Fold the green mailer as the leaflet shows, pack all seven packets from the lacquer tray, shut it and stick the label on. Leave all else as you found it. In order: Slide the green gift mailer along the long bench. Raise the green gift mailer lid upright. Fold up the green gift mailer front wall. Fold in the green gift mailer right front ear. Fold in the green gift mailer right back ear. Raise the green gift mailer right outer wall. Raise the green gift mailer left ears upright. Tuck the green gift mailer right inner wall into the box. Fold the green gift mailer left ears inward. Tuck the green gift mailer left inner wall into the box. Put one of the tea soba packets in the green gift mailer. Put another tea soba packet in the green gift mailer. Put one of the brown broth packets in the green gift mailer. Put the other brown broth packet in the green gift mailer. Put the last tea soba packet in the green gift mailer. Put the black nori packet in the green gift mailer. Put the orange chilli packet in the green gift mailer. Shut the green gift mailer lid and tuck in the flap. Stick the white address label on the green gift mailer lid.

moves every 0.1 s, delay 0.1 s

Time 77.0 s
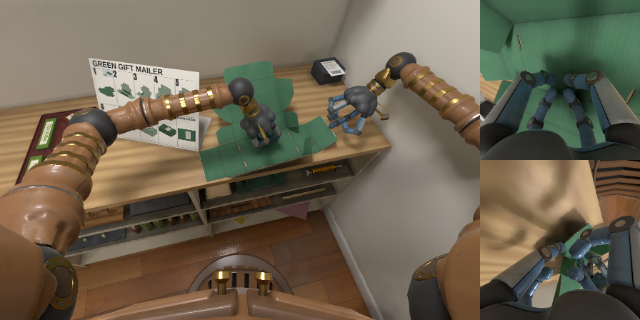C557 R594664397448584484420446475012t500503677i534500632m500534632r466500632e647595306 L527670388539591512458529414027t500523678i524500679m500476679r476500679e401607344 E501557

Rt500501500
R494499499t500500501e498498504
R492495498t500501499 Lt500510505
R490493498t500501499
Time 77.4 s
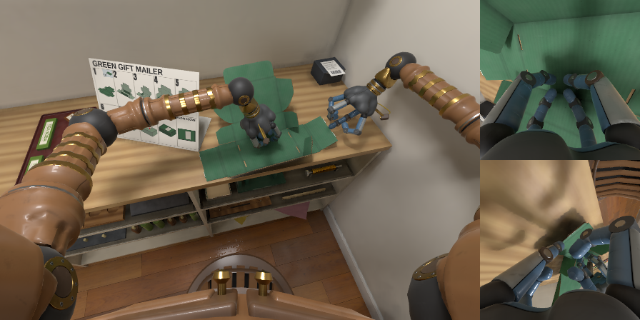C557 R594663397448584484420446475016t500499680i534500632m500534632r466500632e647594306 L527670388539591512458529414027t500523678i524500679m500476679r476500679e401608344 E501557

R489492497t500504497
R490494497
hold
R495500499
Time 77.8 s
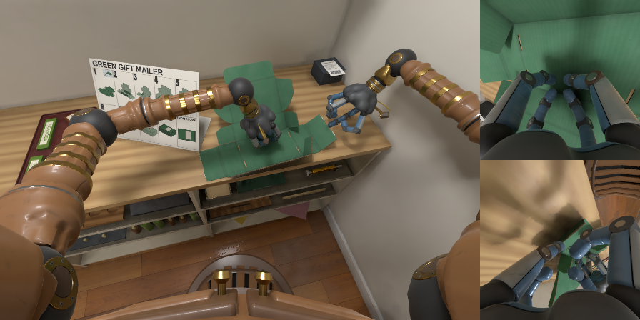C557 R592661397448584484420446475013t500501678i534500632m500534632r466500632e648593305 L527670388539591512458529414027t500523678i524500679m500476679r476500679e401608344 E501557

hold
hold
R491498497 Lr488510504
R487496496t500500501
R486496496t500499501
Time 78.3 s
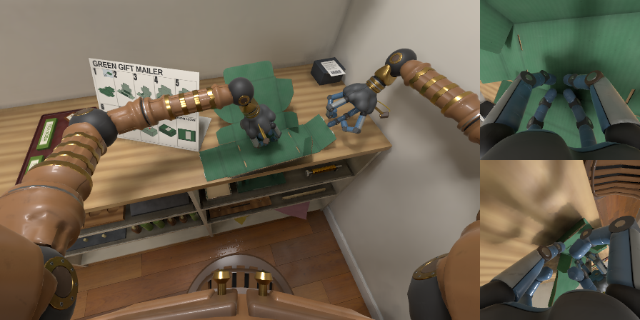C557 R591660396448584484420446475011t500504676i534500632m500534632r466500632e648593305 L527670388539591512458529414027t500523678i524500679m500476679r476500679e401608344 E501557

R487496496t500496502
Rt500494503 Lr488511504
hold
Rt500493504
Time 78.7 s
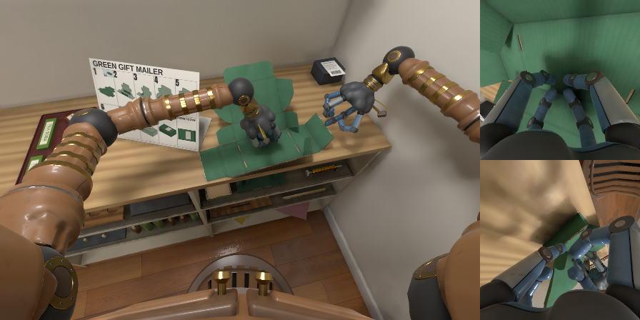C557 R588658395448584484420446475010t500505676i534500632m500534632r466500632e649593305 L527670388539591512458529414027t500523678i524500679m500476679r476500679e402608344 E501557

Rt500493504
Rt500492504 Lt500511504
R498502500t500492504
R507499502t500492504e499496504 Lr489510504
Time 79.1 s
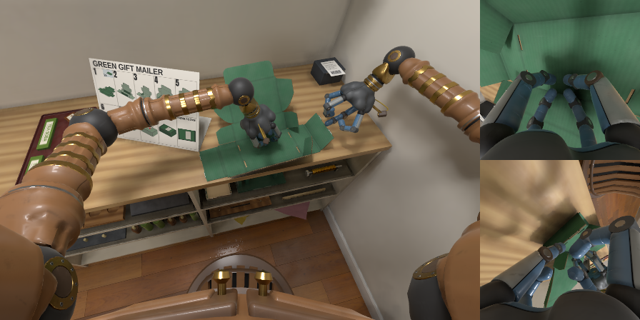C557 R588657396448584484420446475012t500502677i534500632m500534632r466500632e648593305 L527670388539591512458529414027t500523678i524500679m500476679r476500679e402608344 E501557

R517499505t500493504e498496506
R524512507t500499501e496502505
R524527507t500504498 Lt500510505
R514534505500500499500
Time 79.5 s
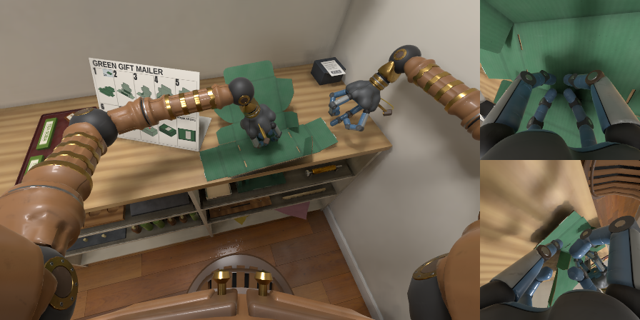C557 R596661398448584484420445475019t500496681i534500632m500534632r466500632e648593306 L527670388539591512458529414027t500523678i524500679m500476679r476500679e402607344 E501557

R503532502501500498500t500503498
R498520500
Lr489510505
hold
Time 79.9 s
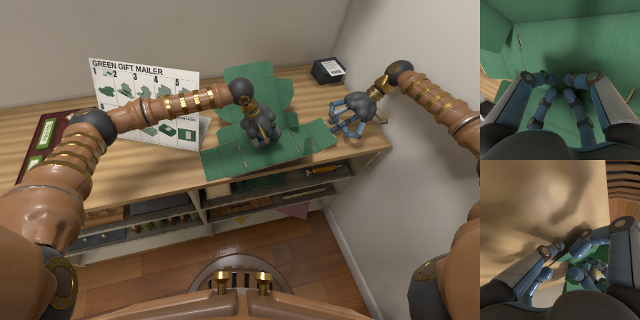C557 R598672399448584484420446475015t500500679i534500632m500534632r466500632e645598307 L527670388539591512458529414027t500523678i524500679m500476679r476500679e402607344 E501557

R500499499500500499500
hold
Lr489509504
R496500499499500502500 Lt500509504
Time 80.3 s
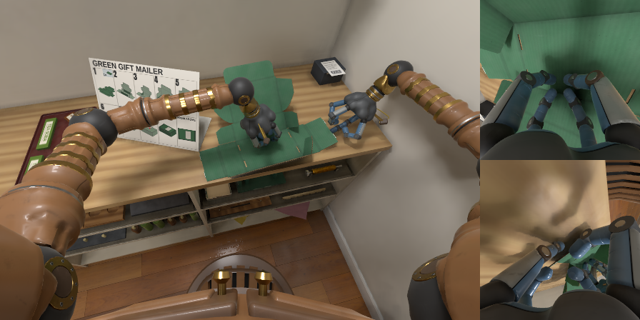C557 R599672399449585484419447475015t500500679i534500632m500534632r466500632e646598307 L527670388539591512458529414027t500523678i524500679m500476679r476501679e402607344 E501557

R491502498498500505500e494505505
R481503494499500505500e496507502 Lr490509504
R469502490e499507498
R461500488500500499500e500506497
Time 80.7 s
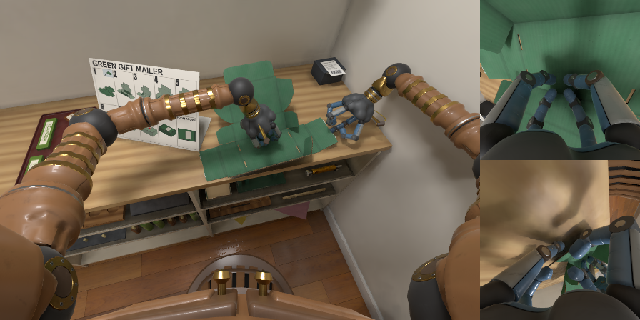C557 R593673397445581483422442476015t500500679i534500632m500534632r466500632e645600306 L527670388539591512458529414027t500523678i524500679m500476679r476500679e402608343 E501557

R459499488501500498500e500504498
R461500488501500498500t500502499e498504501
R465500489500500498500t500503499e497503502
R474498492501500498500r500499500e498500503
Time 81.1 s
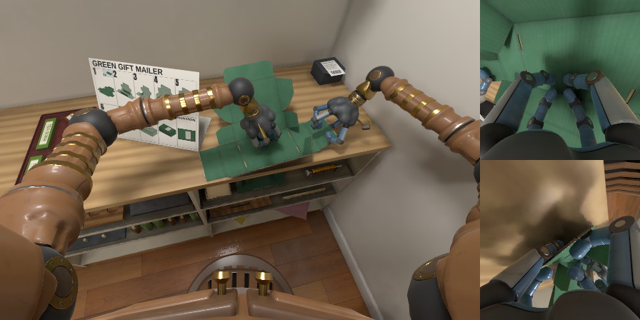C557 R577673392447583484420445475017t500497680i534500632m500534632r466501632e645601305 L527670388539591512458529414027t500523678i524500679m500476679r476500679e402607344 E501557

R484493494501500497500t500504498 Lr490508504
R490488496502500493500
R490487496504500487500t500506497
R487486494507500482500r499499501
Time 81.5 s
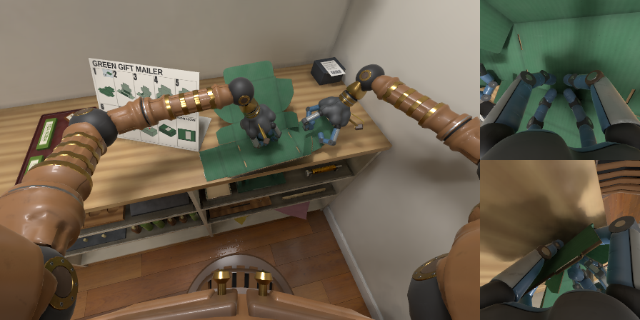C557 R571670390453587485417451474018t500497680i534500632m500534632r466500632e646598306 L527670388539591512458529414027t500523678i524500679m500476679r476500679e401607344 E501557

R486486492511500480500t500507496i501499501
R486487490513501480500t500508496e502467509
R486489489515501480500t500509495e500467510
R486490488515501482500t500510495e496472512
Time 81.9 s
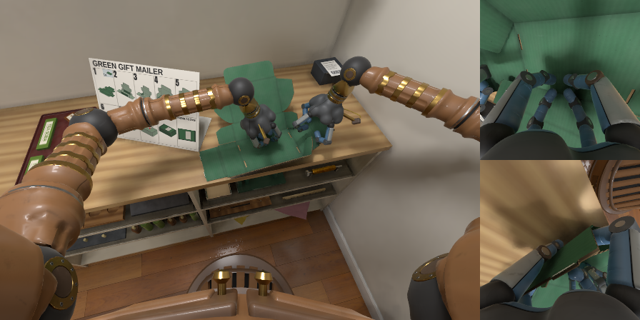C557 R568665388479598499407480470019t500496681i534501632m500534632r465499633e648584309 L527670387539591512458529414027t500523678i524500679m500476679r476500679e402608344 E501557

R487492488513502485500r501501499
R493492491510501490500t500512494
R502488496505500497500t500513492i502497502
R515482502500500505500t500514492
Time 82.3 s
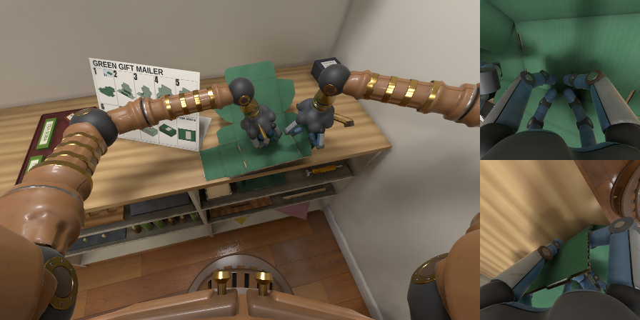C557 R564661385502598518404508472020t500495682i533502631m500534632r466500632e647574313 L528670387539591511458529414028t500523678i524500679m500476679r476500679e402608344 E501557

R527476506496499513500t500514492i502495502
R537471508493503521500t500514492 Lr490507504
R544469510490510528500t500513492i501494501e524518457
R545473511485516529500t500512492i500495500e514521470
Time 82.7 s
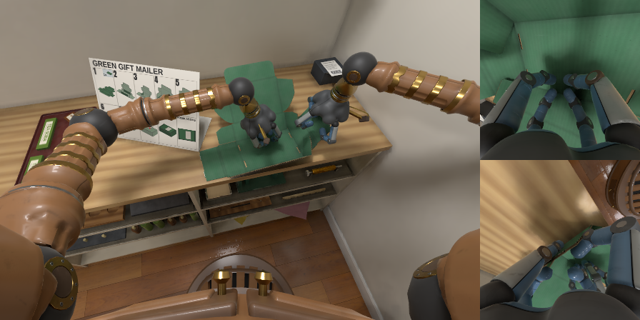C557 R575652387481598511404484478016t500499679i535501633m500534632r466501632e657578297 L527670387539591512458529414027t500523678i524500679m500476679r476500679e402608344 E501557

R541481510480520526500t500512492e504521486 Lt500509505
R532489508479521522500t500499501i499501499e498518498
R526494507480519519500t500492506i499503499e496515502
R518496505485514513500t500491506e495512505
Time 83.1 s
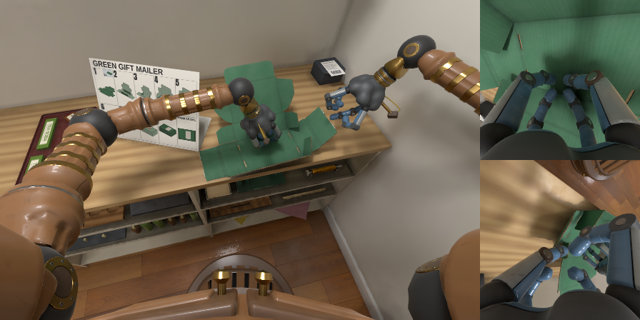C557 R590644391448585496415449516007t500508674i535498633m500534632r466500632e657585294 L527670388539591512458529414027t500522678i524500679m500476679r476500679e402608344 E501557

R508498502493506506500e496507505
hold
Rt500499500
hold
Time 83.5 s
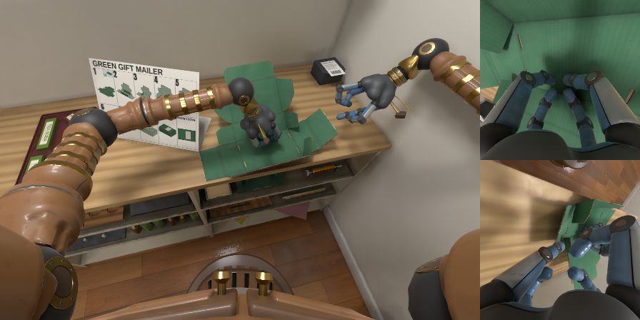C557 R593644391440580493422444528014t500501679i535500633m500534632r466500632e657587294 L527670388539591511458529414027t500522678i524500679m500476679r476500679e402608344 E501557

L499505499
L499492499
L495477494500498498500
R499498498 L488462484499494496500t500504501r495502502e480492495
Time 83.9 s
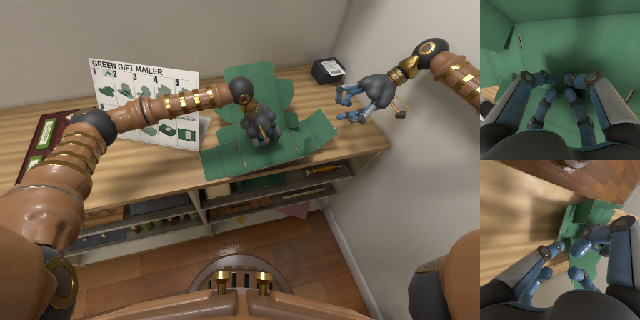C557 R593644391440580493422444528015t500500678i535500633m500534632r466500632e657586293 L527669387539592511458528414032t500528681i524500679m500476679r472505681e401607343 E501557

L477455473497490493500t500495497r506495498e467494488
L468454465496488491500t500493496r508493497e457502478
L462462466494486489500t500494497r508494497e454512468
L459476473492483488500e455521459
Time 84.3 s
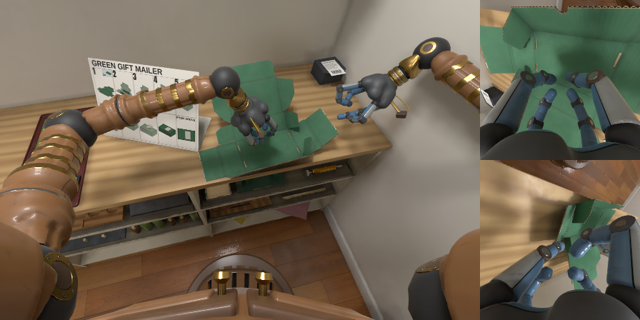C557 R593643391440580493422444528015t500500678i535500633m500534632r466500632e657586293 L516649375547587515476529407030t500526680i524500679m500476679r473501680e382607334 E501557

L456488480490481488500e458529451
L454497484488479487500r501500499e461534444
L454501487486479486500e467535439
L458501488486480487500e475532442
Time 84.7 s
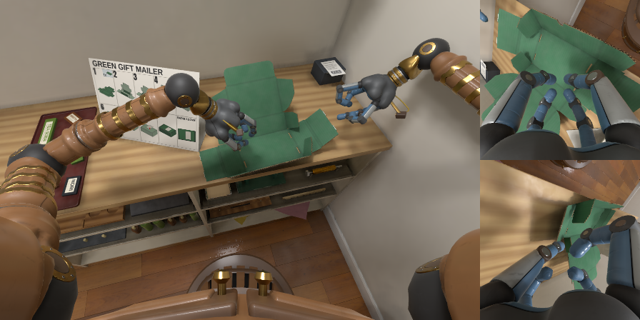C557 R594644391440580493422444528015t500500678i535500633m500534632r466500632e657586293 L498644367558579518509515402029t500524679i524500679m500476679r476500679e365621309 E501557

L466500490489484490500e484524453
L482501494494491495500e493512476
L495500498
hold
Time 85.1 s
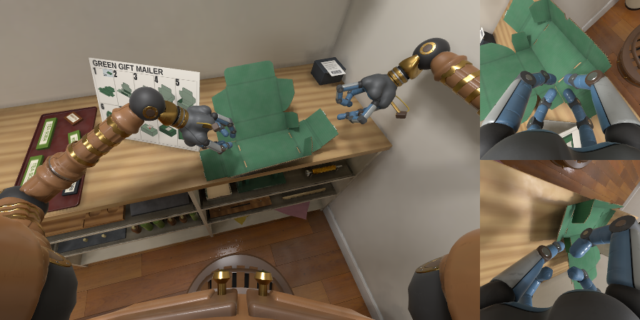C557 R594643391440580493422444528015t500500678i535500633m500534632r466500632e657586294 L487644364564574520530500404028t500524679i524500679m500476679r476500679e360628296 E501557

hold
Lt500509498i493500500m500493500r493500500
Lt500511500
Lt500524506m500484505r493500499
